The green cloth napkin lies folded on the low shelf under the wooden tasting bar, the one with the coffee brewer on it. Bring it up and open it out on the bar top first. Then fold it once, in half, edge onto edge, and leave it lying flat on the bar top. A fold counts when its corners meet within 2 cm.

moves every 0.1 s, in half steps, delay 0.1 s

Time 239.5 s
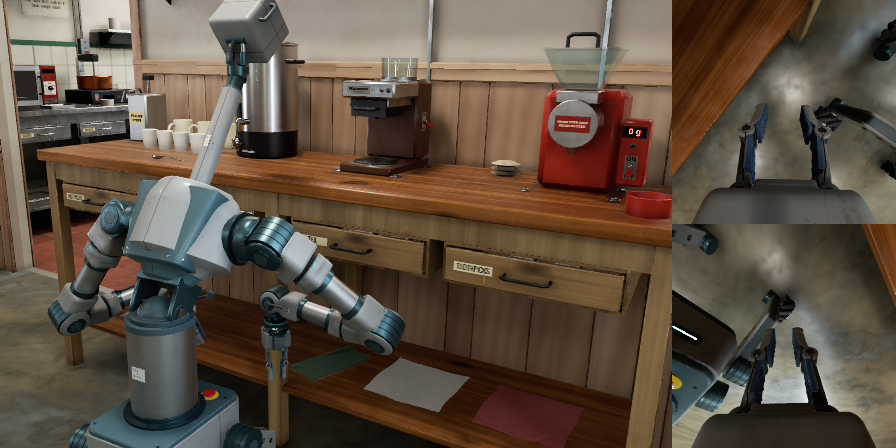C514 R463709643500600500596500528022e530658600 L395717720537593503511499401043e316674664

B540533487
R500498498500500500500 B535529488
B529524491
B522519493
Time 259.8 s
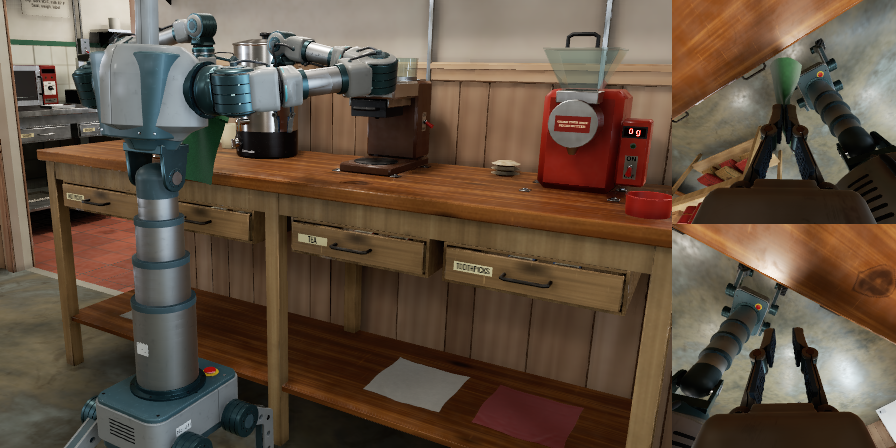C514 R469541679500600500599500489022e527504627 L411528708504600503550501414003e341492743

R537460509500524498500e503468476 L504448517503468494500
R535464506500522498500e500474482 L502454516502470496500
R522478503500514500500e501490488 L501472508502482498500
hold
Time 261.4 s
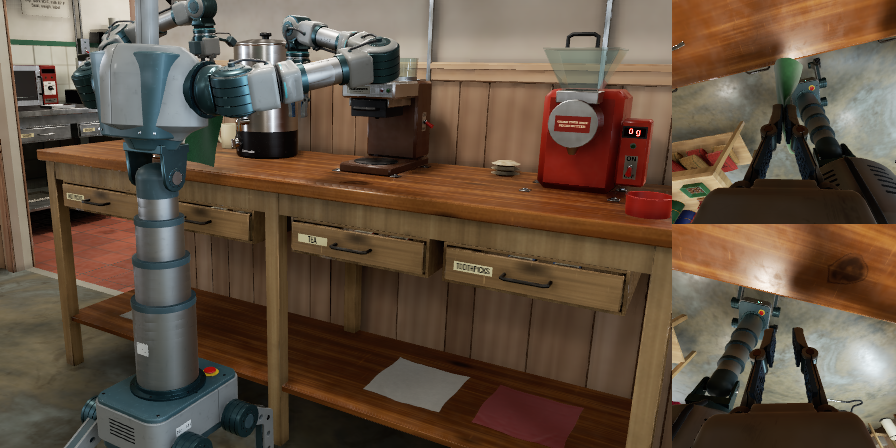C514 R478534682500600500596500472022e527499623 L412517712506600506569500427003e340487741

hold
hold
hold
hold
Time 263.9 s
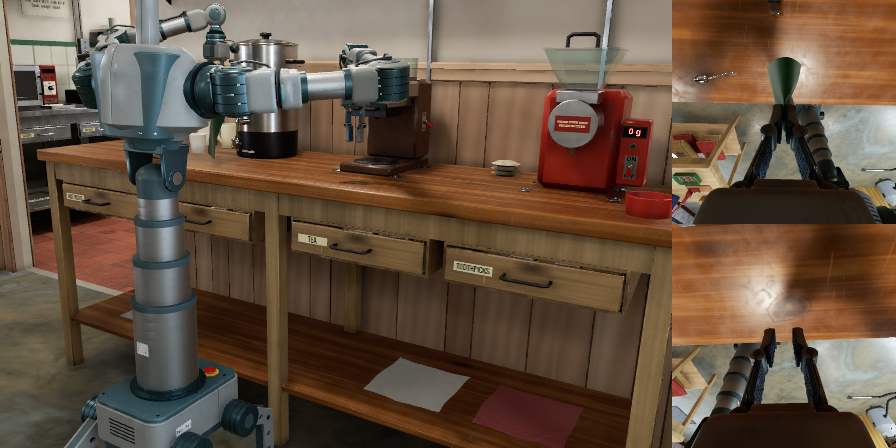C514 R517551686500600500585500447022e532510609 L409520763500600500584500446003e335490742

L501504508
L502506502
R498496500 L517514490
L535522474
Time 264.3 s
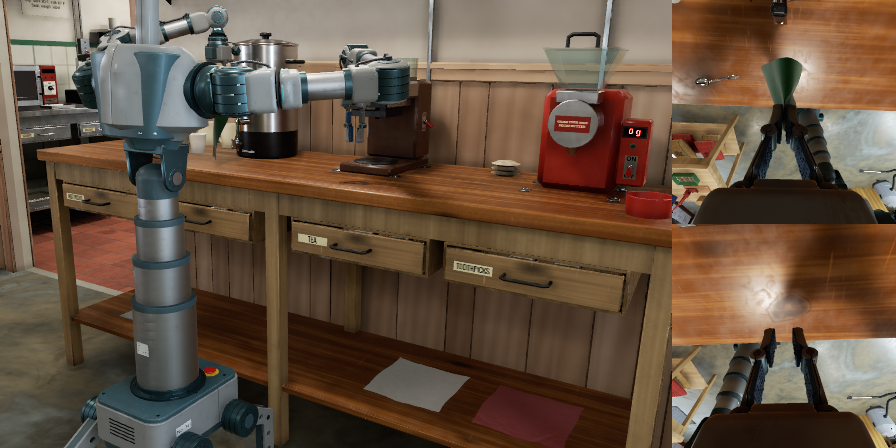C514 R517551686500600500585500447022e532510609 L410522765500600500585500447003e338491742

L553530462e540500503
L564534458
L560534457
L551536462
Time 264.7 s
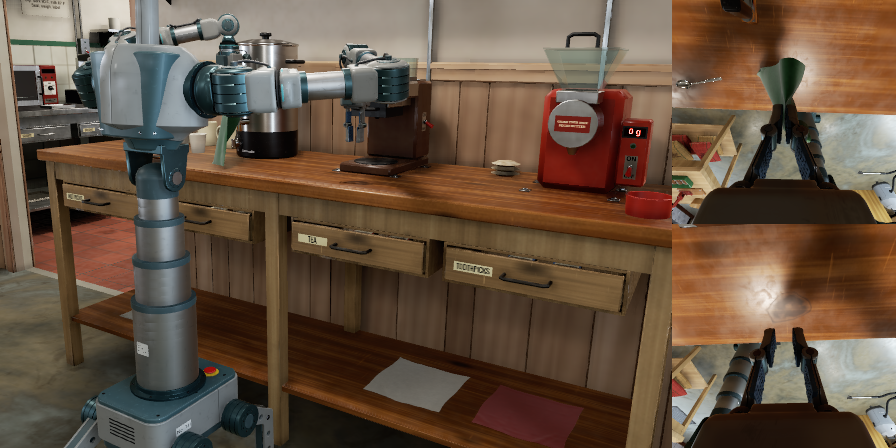C514 R517551686500600500585500447022e532510609 L423529757500600500585500447003e347492743

L547538465
L546538467
L549540466
L549540466
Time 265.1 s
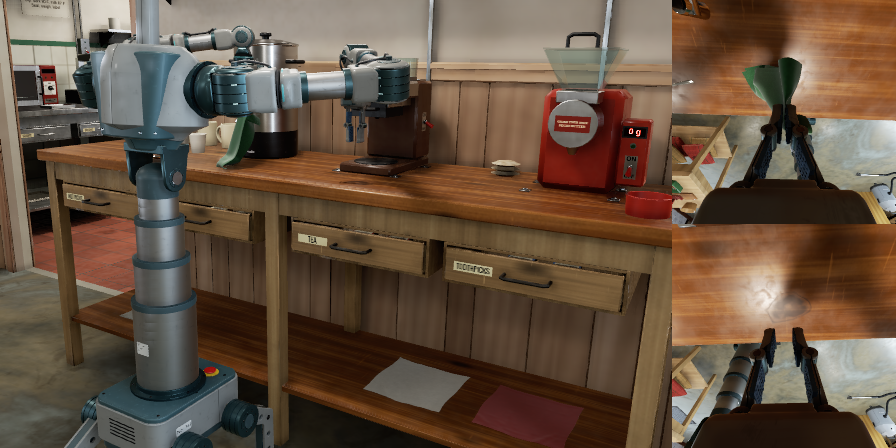C514 R518551686500600500585500447022e532510609 L434538750500600500585500447003e356495744

L553542462e555516495
L560542459e564512490
L562544457
L562546457
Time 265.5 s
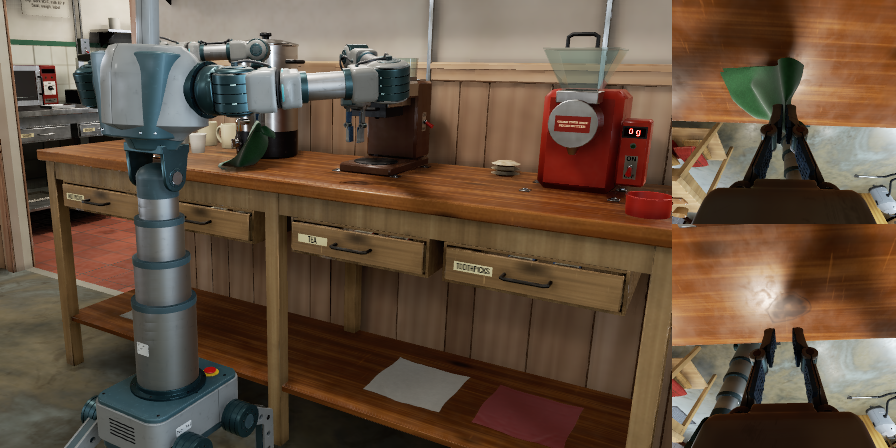C514 R518551686500600500585500447022e532510609 L448548742500600500585500447003e369499742

L558544459
L551544462
L544542469
L538540472
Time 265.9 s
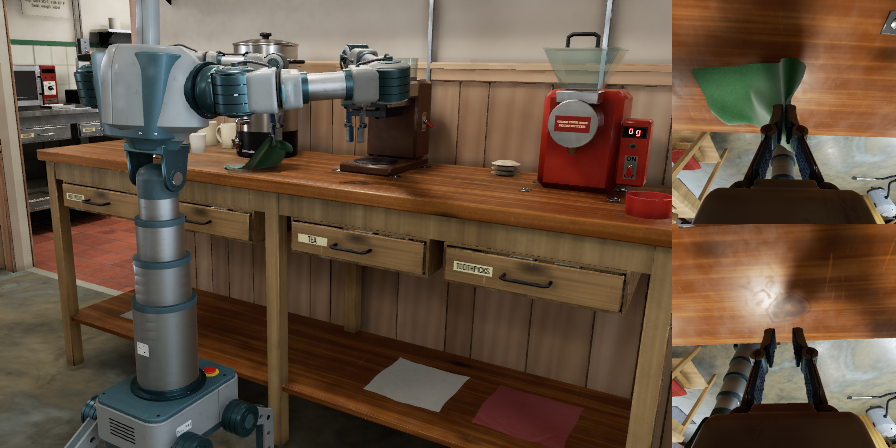C514 R518551686500600500585500447022e532510609 L461559734500600500585500447003e382504739

L533538476
L529538479
L522534483
L516532488
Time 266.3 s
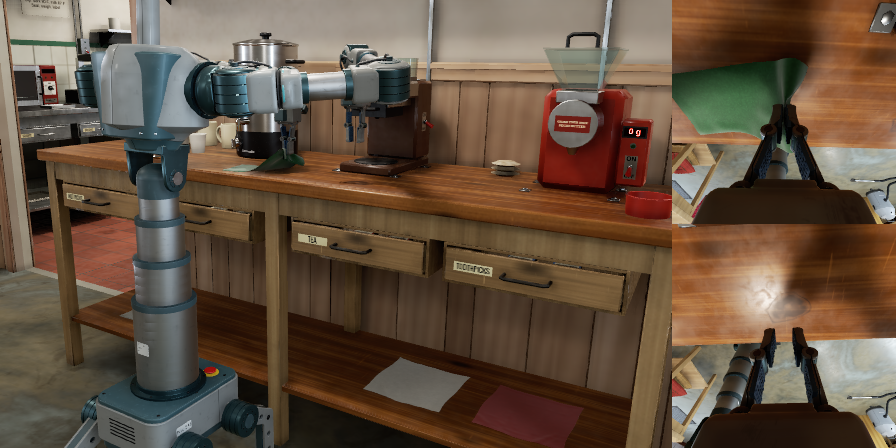C514 R518551686500600500585500447022e532510609 L469568729500600500585500447003e389510736

L507532493
L500532496
L498528498
L498526498
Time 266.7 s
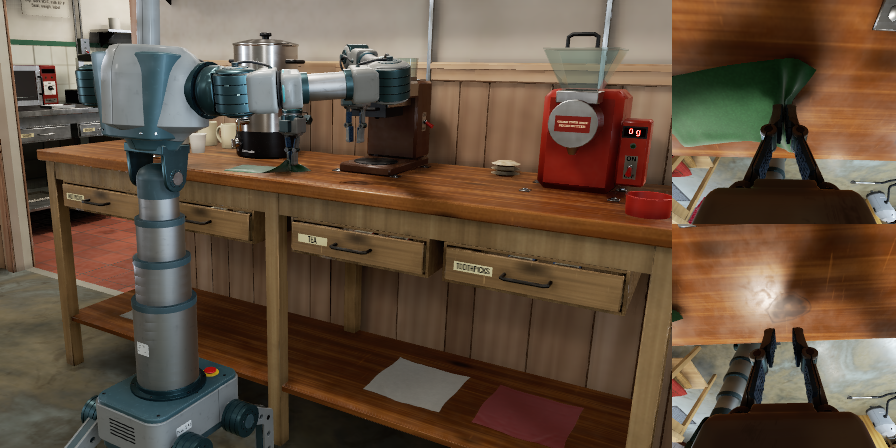C514 R518551686500600500585500447022e532510609 L471576728500600500585500447003e391514735

L498520498
L498514498
hold
hold
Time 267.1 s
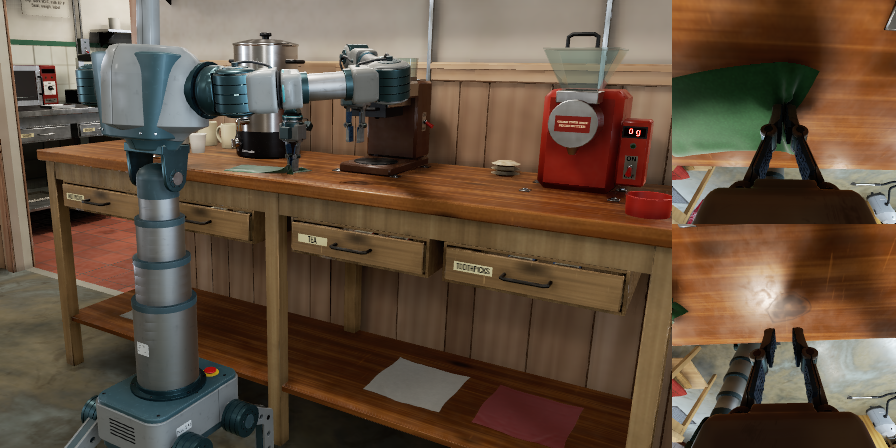C514 R517551686500600500585500447022e532510609 L471579728501600500585500447003e391516735

hold
hold
hold
R496496500
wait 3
L501504494500500502515
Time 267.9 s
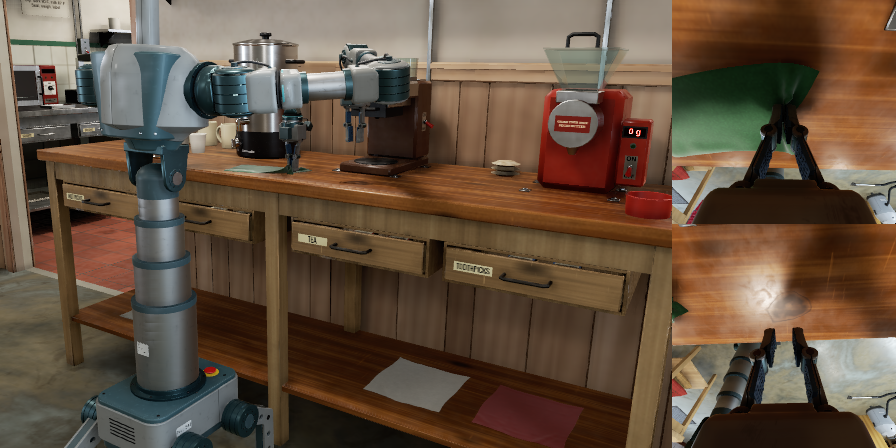C514 R517551686500600500585500447022e532510609 L471579728501600500585500447003e391516735

L507500491500500502516
R498496500 L509498489
L509500489500500500511
L509500489
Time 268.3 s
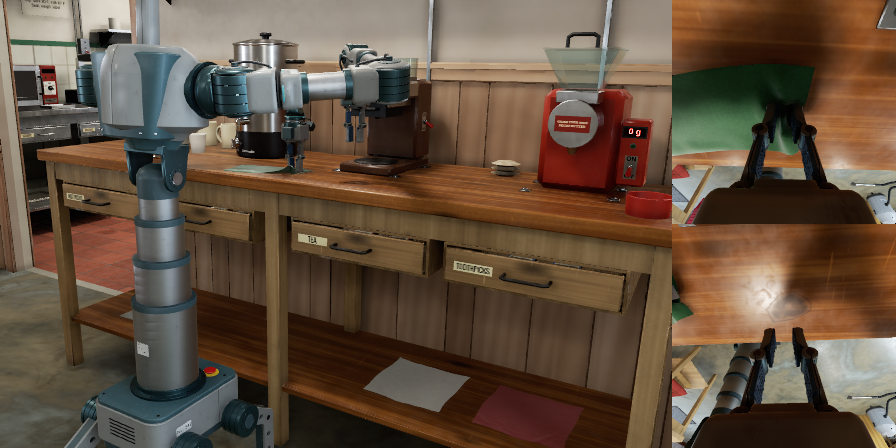C514 R517551686500600500585500447022e532510609 L474579726500600500585500447026e394516733

L509500491500500500512
L509500491
L509500491500500500512
L509500489
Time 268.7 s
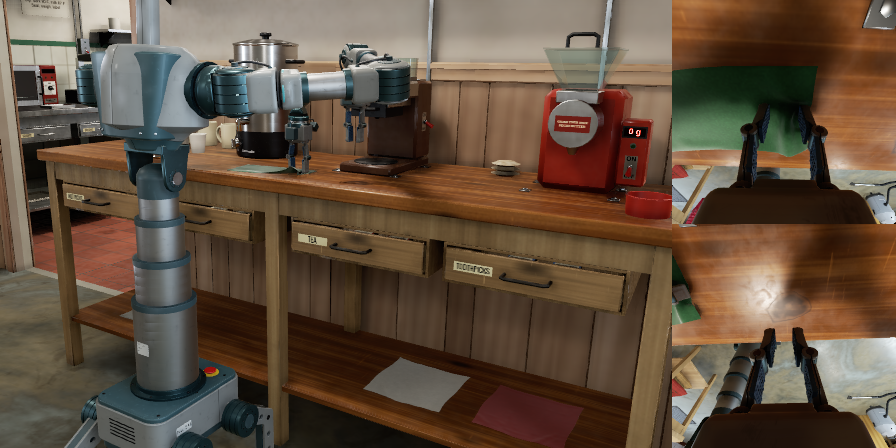C514 R517551686500600500585500447022e532510609 L476579724500600500585500447040e396516732

L509492491
L505454495
L500418498500500498497e502460496
R494496501 L494434499e500464498
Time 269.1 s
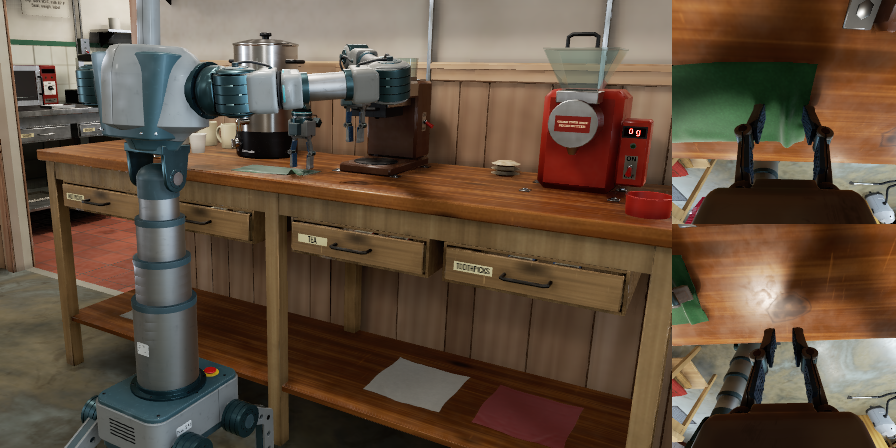C514 R518551686500600500585500447022e532510609 L478571723500600500585500447047e398512730

R491498505 L492470503500500500495
R491500511 L489488509
R488502517 L484490514498500500497
R483504520 L480490518
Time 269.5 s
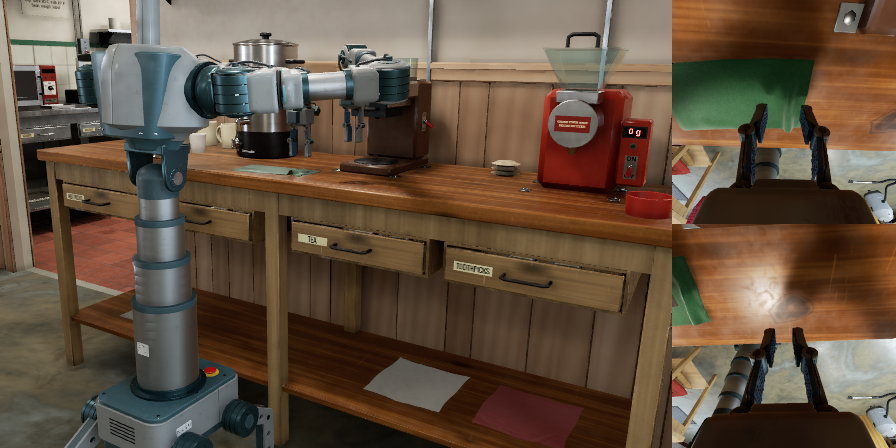C514 R516552689500600500585500447022e531510612 L476567725500600500585500447039e396509732

R479504526 L475492521500500500497
R476504531 L470492527
R473506537 L468492530500500500497
R471508541 L466494534
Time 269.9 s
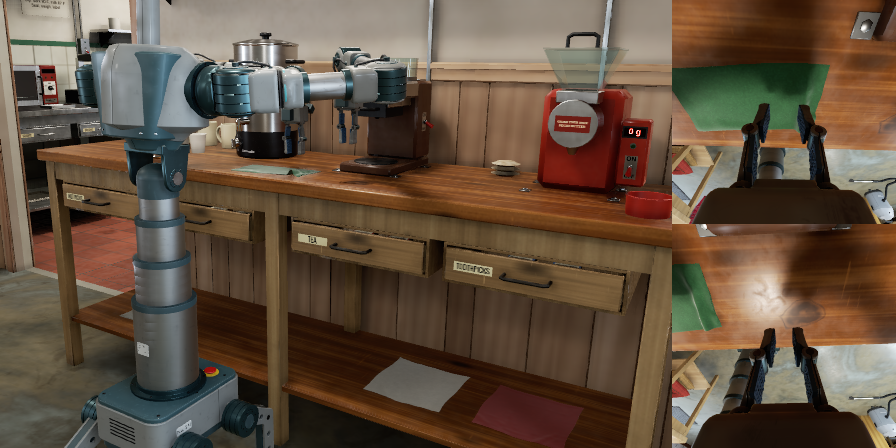C514 R511554696500600500585500447022e530510619 L471565731500600500585500447034e390509735

R468510546 L461494537500500500497
R463512552e483498556 L456494543
R461514556 L452496546500500500497
R456514559502500500500 L449496550
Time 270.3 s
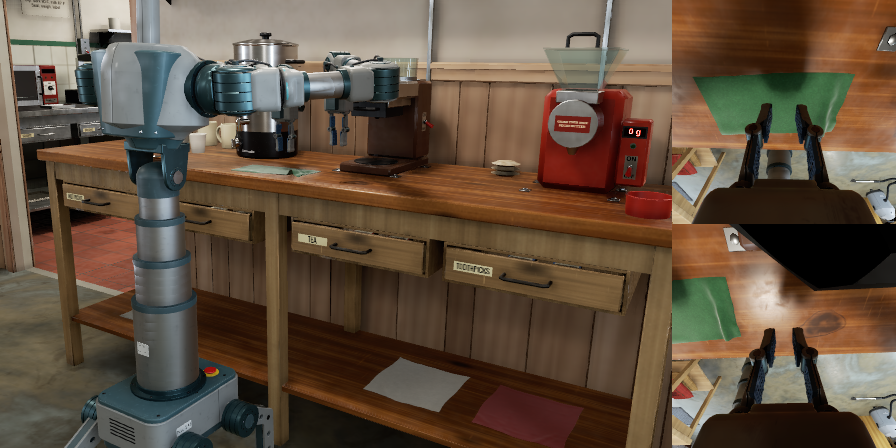C514 R504557707500600499585499447022e526510631 L462564740501600500585499447028e381508740

R454516565 L445498554500500502497
R453516571 L442496559
R450518574 L440496561500500500497e450500516
R446518578e450510580 L436496565e450498514
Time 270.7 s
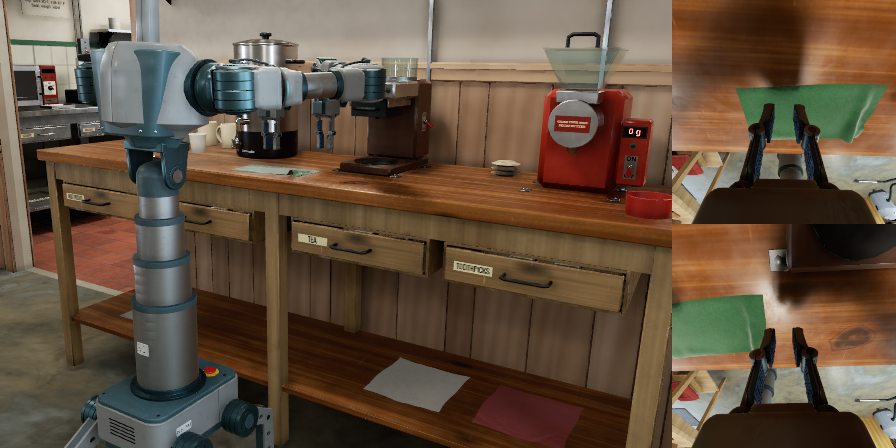C514 R494561722500600499585500447022e518512647 L450565753500600500585500447022e369509744

R448518576e444504576 L436496565e454502514
R466508548 L459494539
L485498510
hold
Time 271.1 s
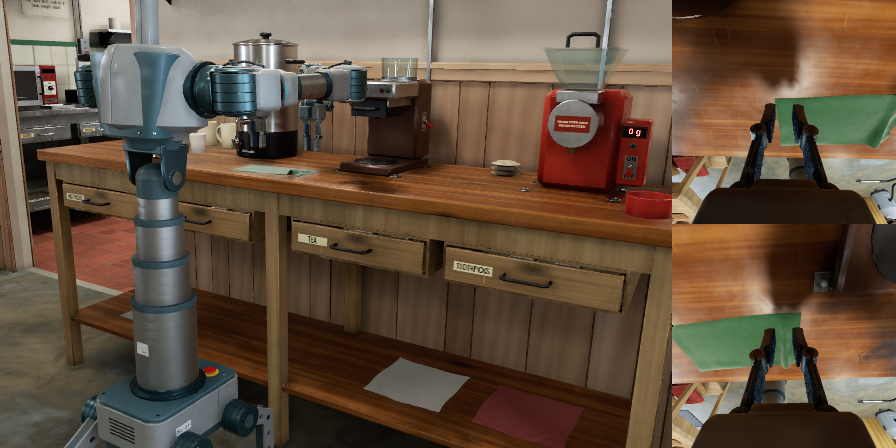C514 R486564733500600499585499447022e511513657 L440565762501600499585499447022e362509745

hold
hold
hold
L500496496
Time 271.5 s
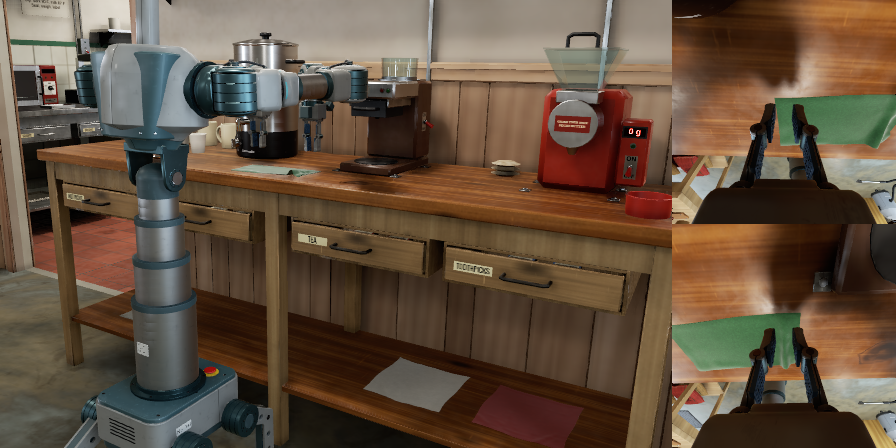C514 R487564733500600500585500447022e511513656 L441565762500600500585500447022e362509745

R502496496
hold
hold
R498498498
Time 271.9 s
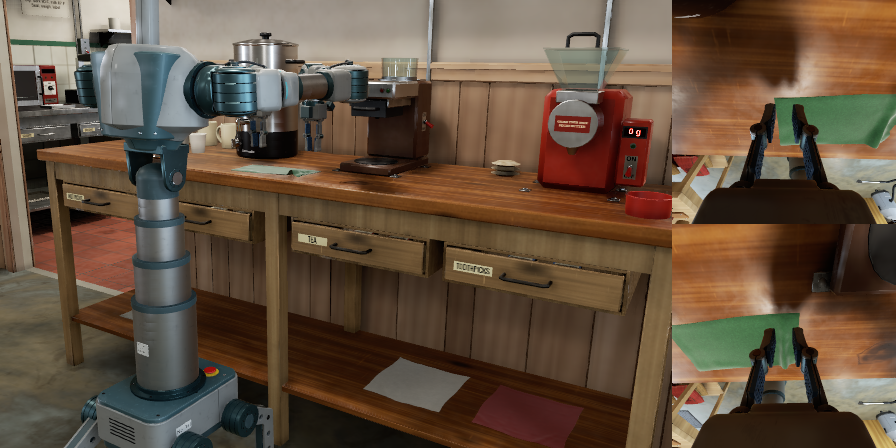C514 R487564733500600500585500447022e511513656 L441564762500600500585500447022e362508745

hold
R499512496500498500500 L497512492500498500500
R499540492500492500500 L497540479500494500500
R501554490500490500500 L495554477500492500500
R501548492500494500500 L494548481502492500500
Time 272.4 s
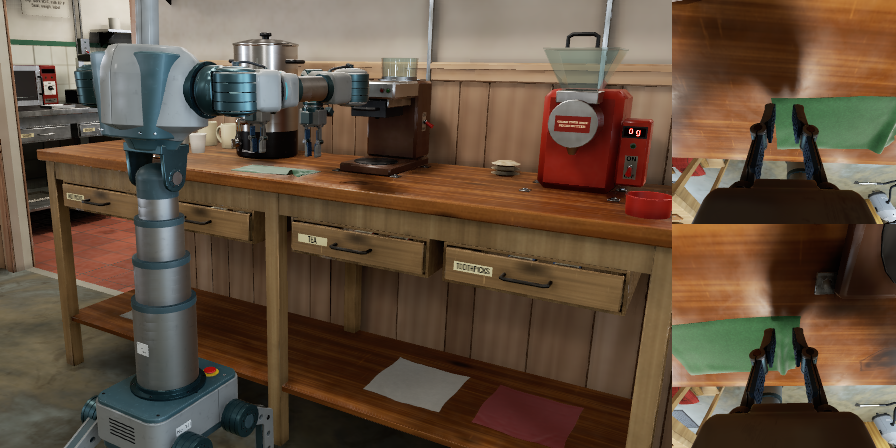C514 R487572732500600500587500451022e512517655 L440572758500600500587500450022e361512746

R499536496500496500500 L496534487
R499526496 L497526492
R498516498 L499516496
R498510498 L500510498
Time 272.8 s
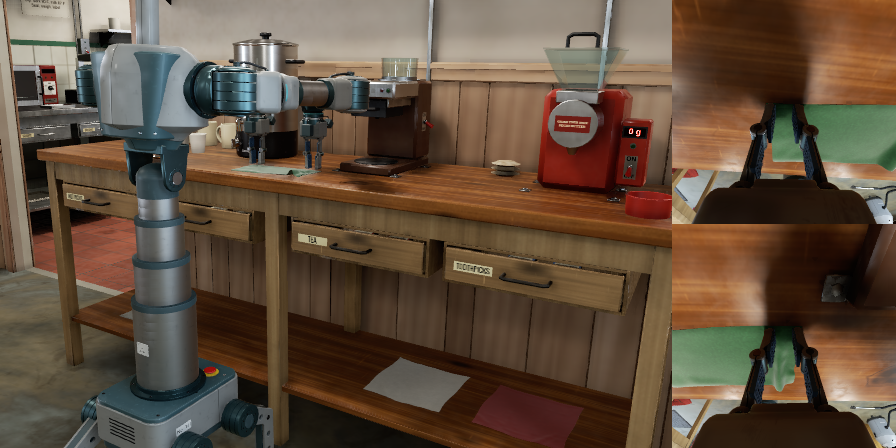C514 R487579732500600500588500452022e512520655 L440579757500600500588500452022e361516746

R499506496 L500506500
hold
L498502498
hold
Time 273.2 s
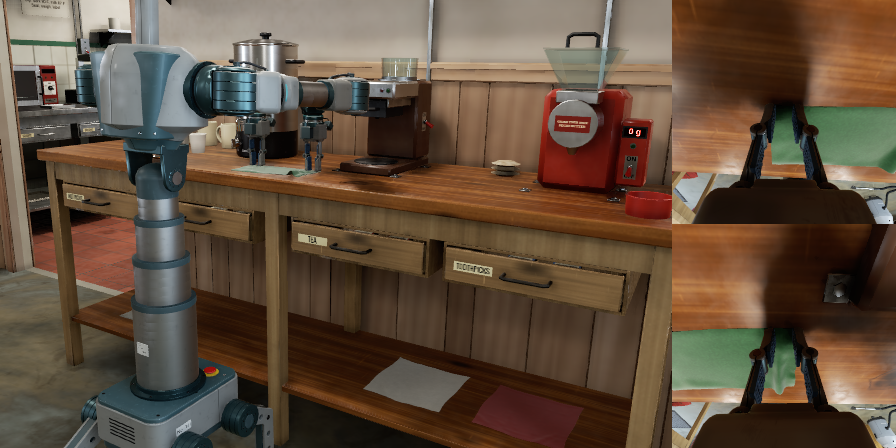C514 R487580731500600500588500452022e512521655 L440579757500600501588500452022e361516746

hold
R500502500
R500506500
hold
R500506498
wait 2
R498504500500500500496 L500500498498498500496
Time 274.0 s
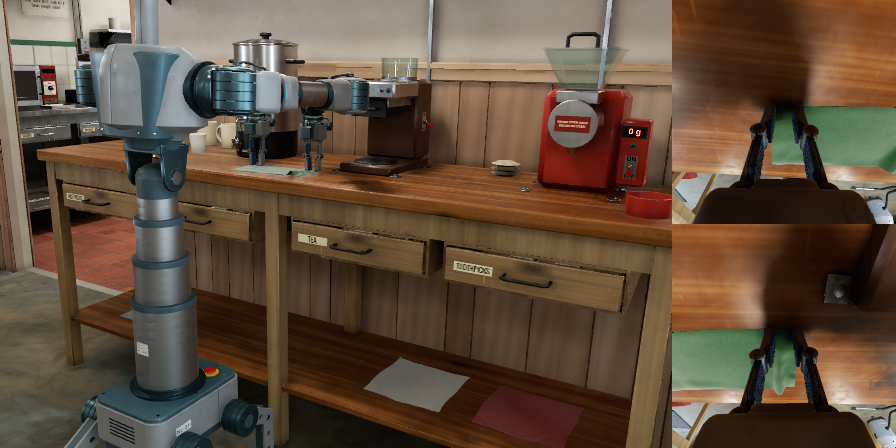C514 R487580731500600500588500452022e512521655 L440579757500600501588500452022e361516746

R496500501500498500490 L502500496498498500490
R496500501 L504500497500500500500
R496500500500502500497 L505500495500502500490
R494500499 L505500495500500500500
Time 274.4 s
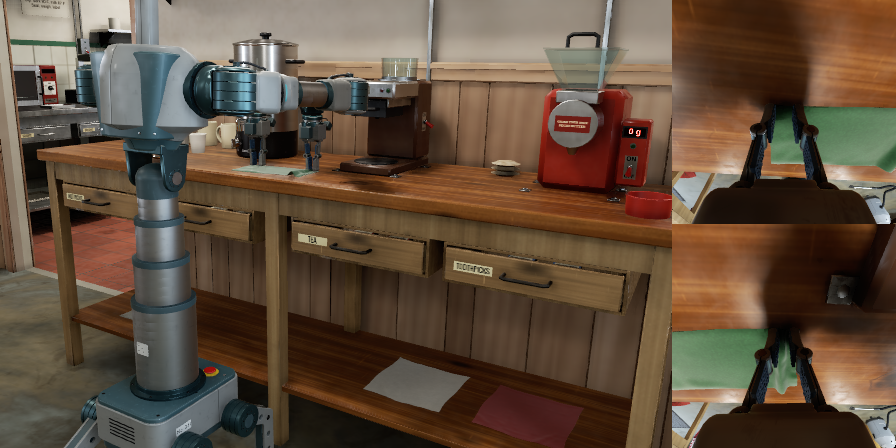C514 R486580732500600500588500453010e511521656 L441579757500600500588500453022e362516746

R494500501500498500497 L505500495
R496500500500498500500 L502500496500500500497
R500498498502502500505
R500492498 L498494498500500500497e506492499
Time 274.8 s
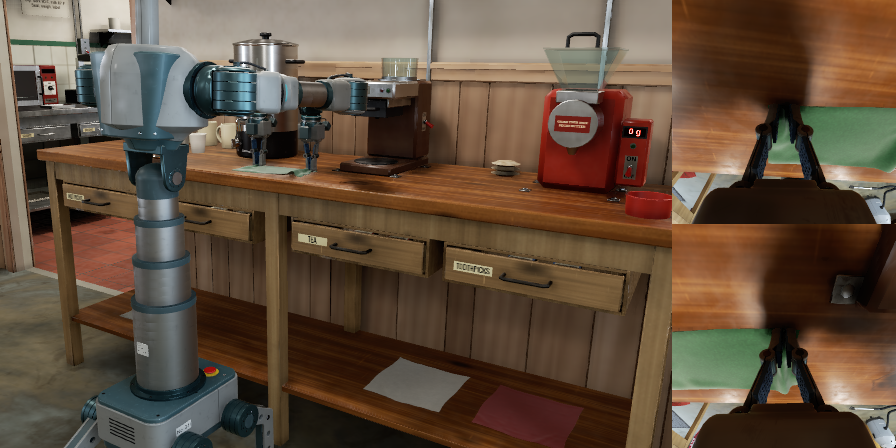C514 R485580732500600500588500453003e511521656 L442579756500600500588500453010e363516745

R500488498500500500500 L498488498
L498488498
R498494498500500500493 L498494498500500500495
R494496499 L502496496
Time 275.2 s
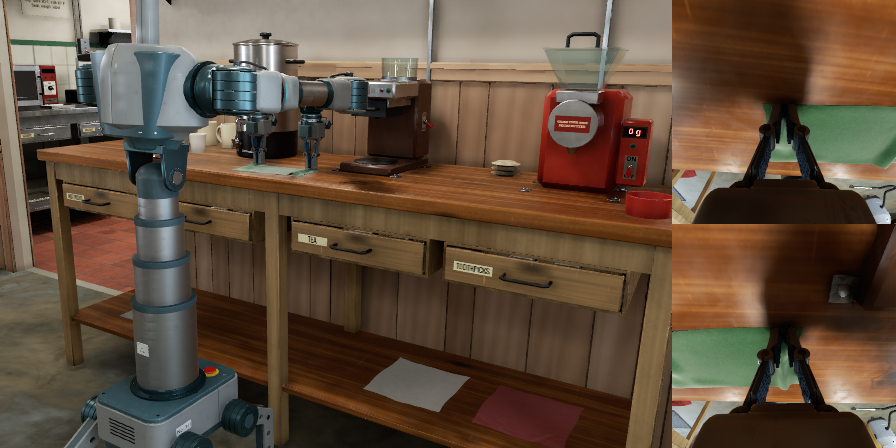C514 R486579732500600500588500453007e511520656 L442578756500600500588500453003e362515745

R492496501 L505496495
hold
L500498496
hold
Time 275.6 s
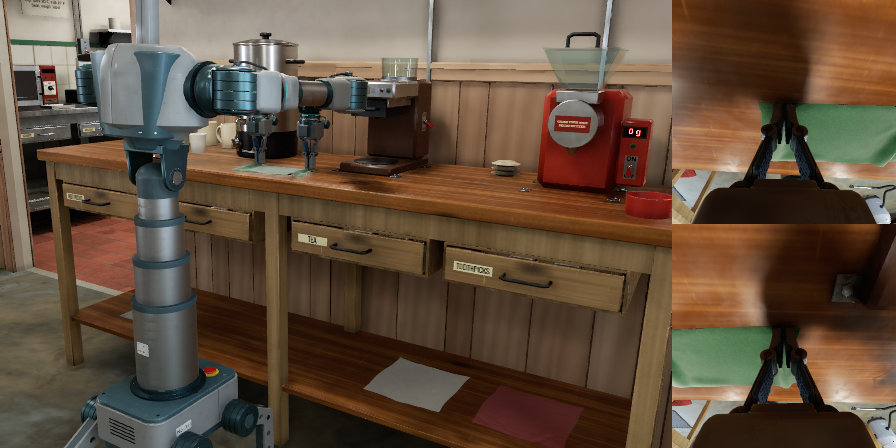C514 R485578733500600500588500453002e511520657 L443578756500600500588500453002e363515745

R498496498 L498494498
R497484496500498500500 L497482496
R495468493 L497468494
R495462491 L497462492500498500500
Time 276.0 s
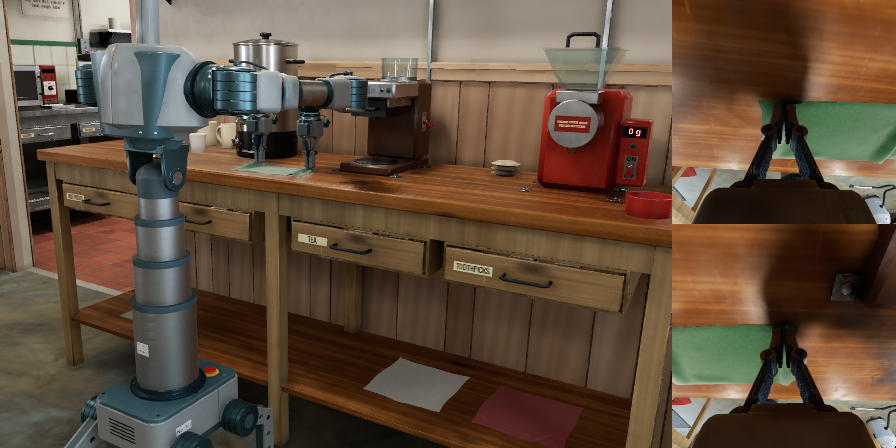C514 R484575732500600500588500453002e511518656 L442575755500600500588500453002e363513745

R495464493 L497464492
R497478496 L497478494
hold
hold
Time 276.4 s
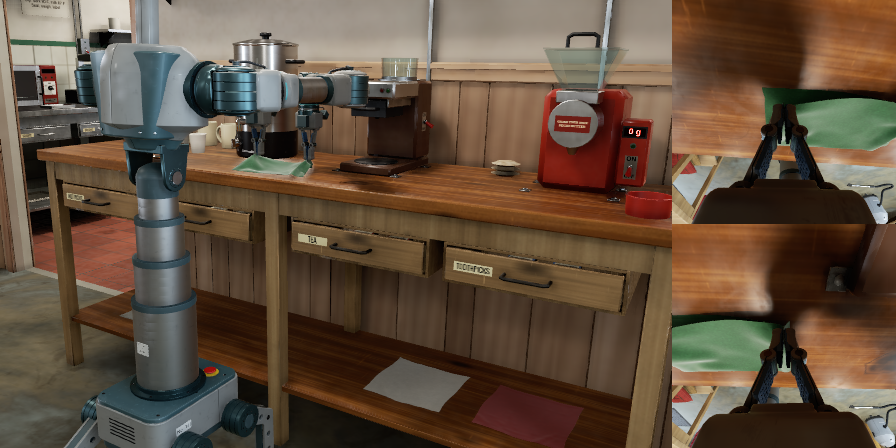C514 R484571731500600500588500453002e511516656 L442570754500600500588500453002e362511745

R500496498
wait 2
R498496498
hold
R498496498
hold
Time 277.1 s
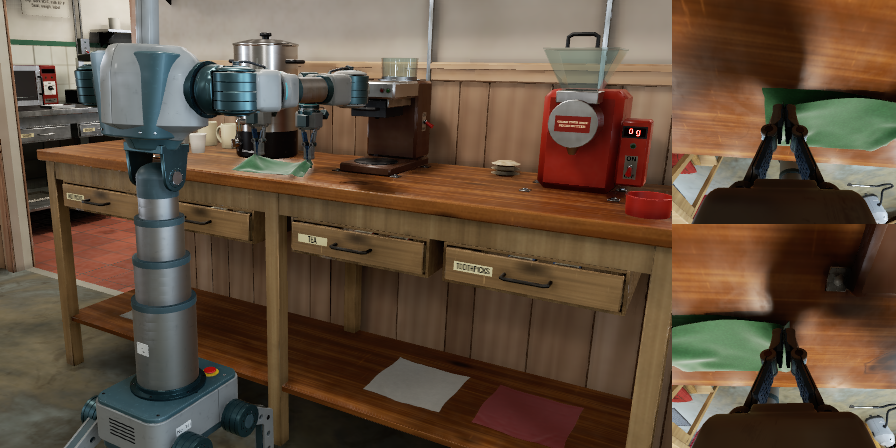C514 R484571731500600500588500453002e511516656 L442570754500600500588500453002e362511745

hold
R490468487500504500500 L491468489500504500500
R479440475500506500500 L484440482500506500500
R476428469500506500500 L481428477500506500500
R476432469500506500500 L481430477500506500500e488464497
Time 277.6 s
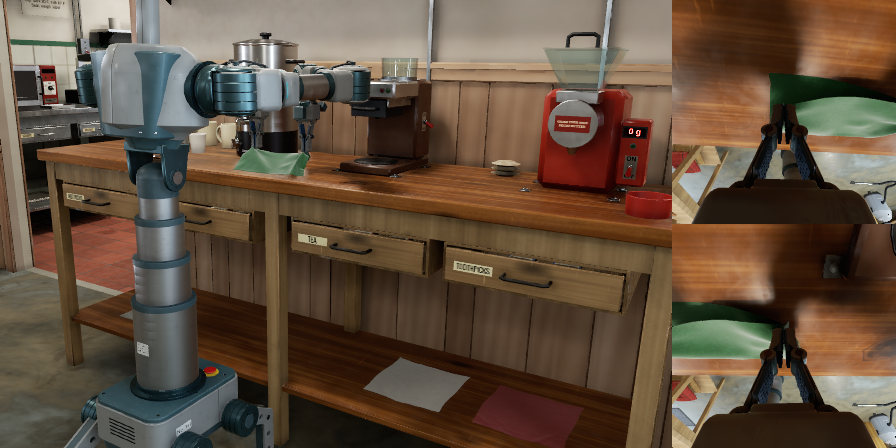C514 R480561728500600501587500450002e513511654 L439560751501600500587500450002e359507745

R477432471498506500500 L481432477500506502500
R479436473498506500500 L482438480500506502500
R486460482 L489460489
hold
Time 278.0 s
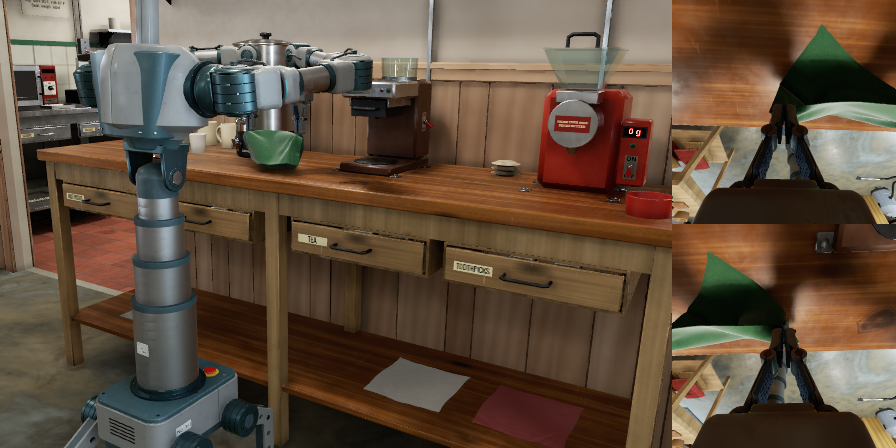C514 R477549722501600500585500447002e514505652 L436548748500600501585500447002e356500745

hold
R500498500
hold
hold
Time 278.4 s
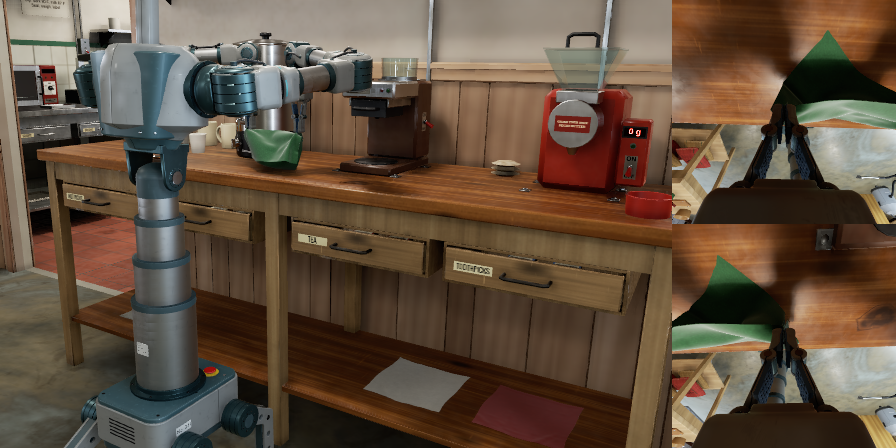C514 R477549723500600500585500447002e513505652 L436549748500600500585500447002e356500745

L499496496
L498496498
hold
hold
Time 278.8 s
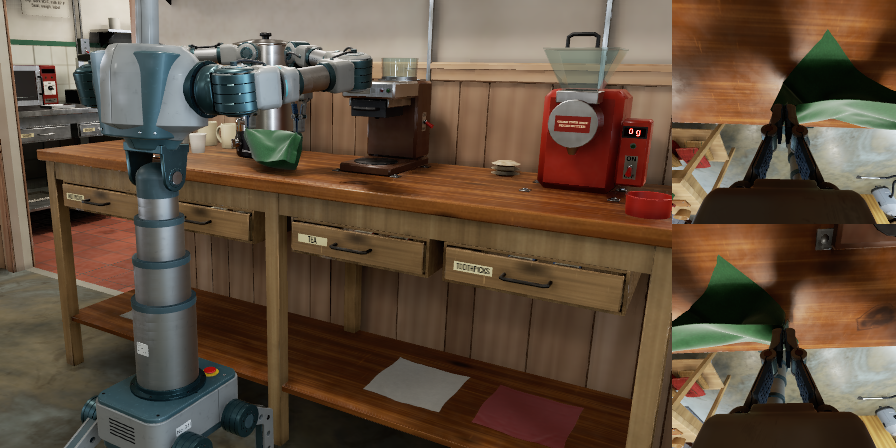C514 R476549723500600500585500447002e513505652 L436548748500600500585500447002e356500745

hold
hold
hold
hold
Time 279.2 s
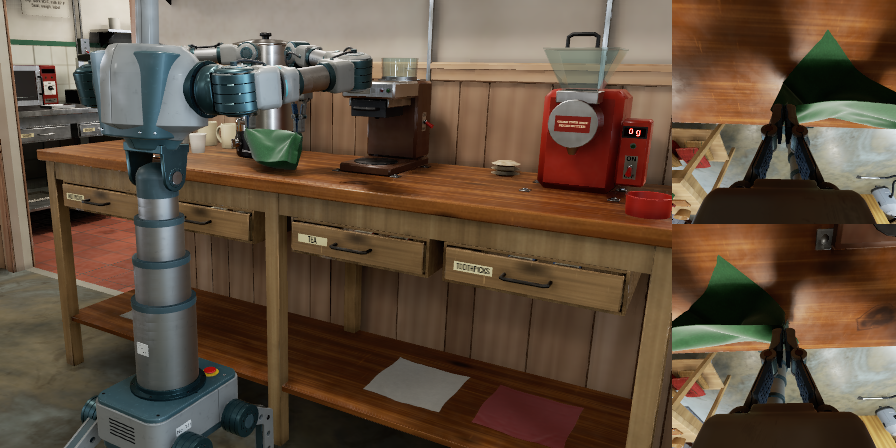C514 R477549723500600500585500447002e513505652 L436548748500600500585500447002e356500745

hold
hold
R487462476 L483462476
R473428454 L469428456
R469414444e502446480 L462414447
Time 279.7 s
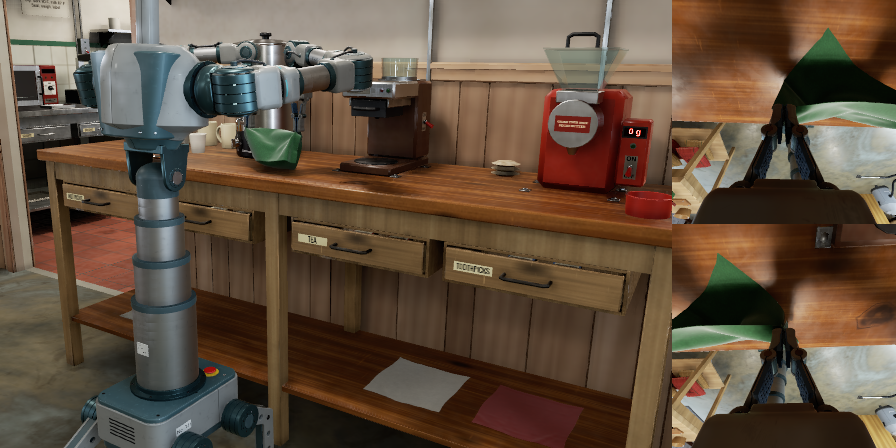C514 R475544720501600500585500447002e514502650 L434543745500600501585500447002e353497744

R469416444e499434476 L462416449
R470416448e497442477 L466416451
R472418448498500502500e493436473 L466416451
R470416448e490432470 L466416451e480444479
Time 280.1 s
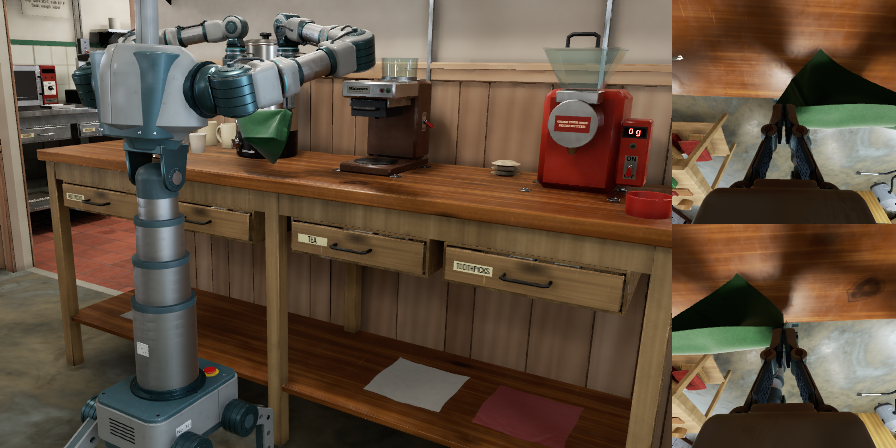C514 R468526708501600501585500447002e514487644 L426526734501600501585500447002e348488742

R472420450e486432470 L467422454e479438475
R482450466e488456480 L478450469
R494482487 L491480489
R502498500
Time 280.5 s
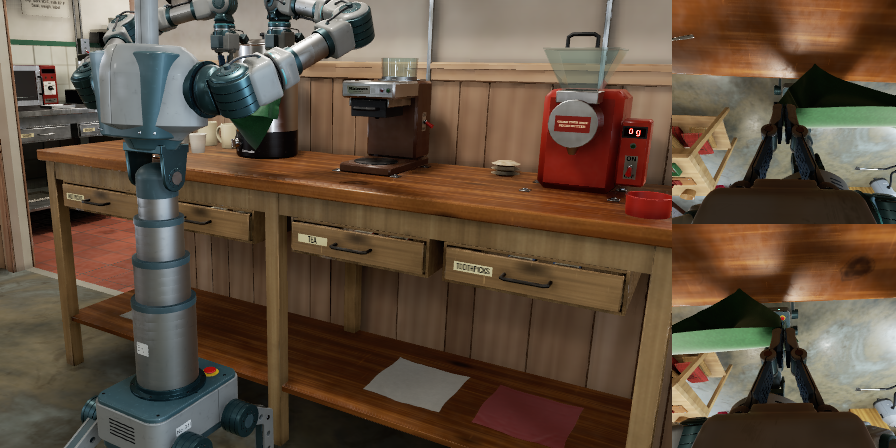C514 R464513700500600501585500447002e512478639 L421513726501600501585500447002e345480739

hold
hold
hold
R503522506 L505522505
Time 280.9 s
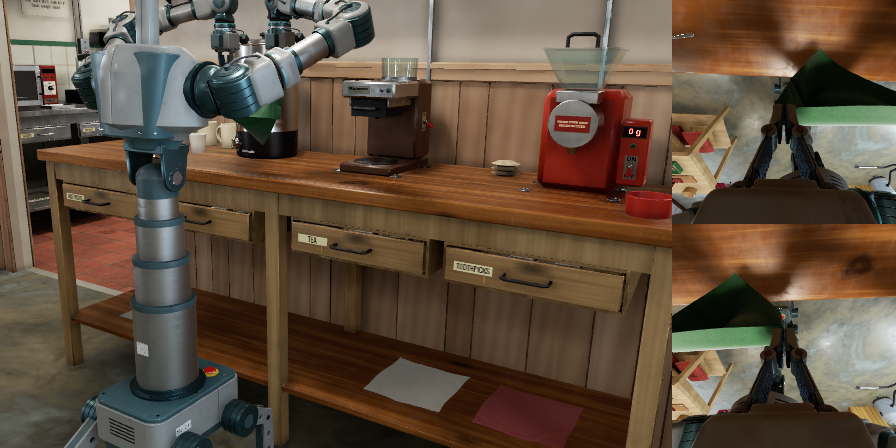C514 R464513700500600500585500447002e512478639 L421513727500600500585500447002e345480739

R511550522 L516550518
R518564531 L523564527
R520566535 L524566531
R520568537e503534521 L524568533e517534512
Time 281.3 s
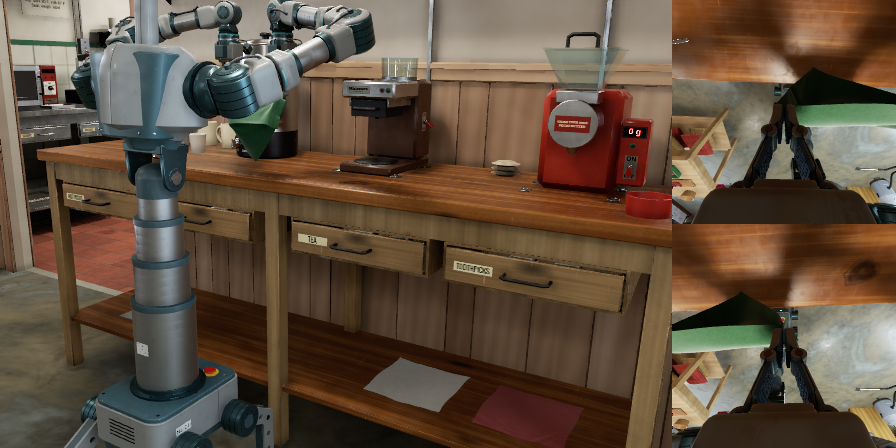C514 R467524706500600499585500447002e514485643 L425524732500600500585500447002e348486741

R523572539e501536522 L527572540e521532511
R531576546e501542524 L531576546
R536578551 L534580553
R536576553 L534578553
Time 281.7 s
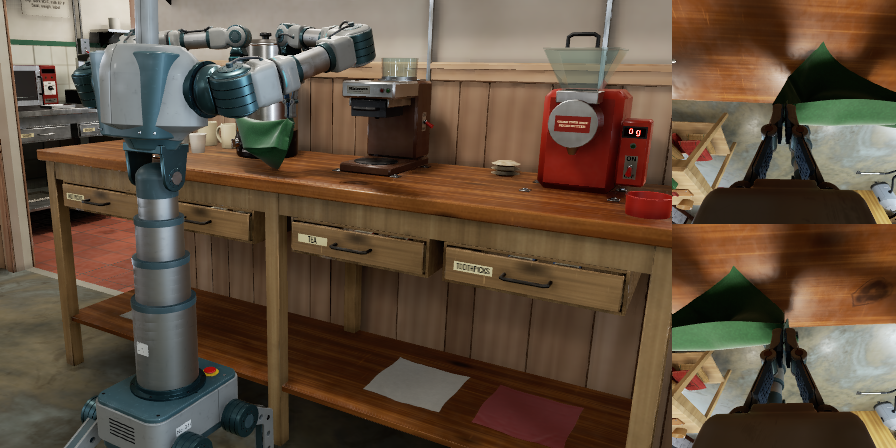C514 R473541716500600499585500447002e514493648 L431541741499600500585500447002e353494744

R532574550 L532574548
R531570546 L531568546
R529568542 L529568544
R527564540 L527566542
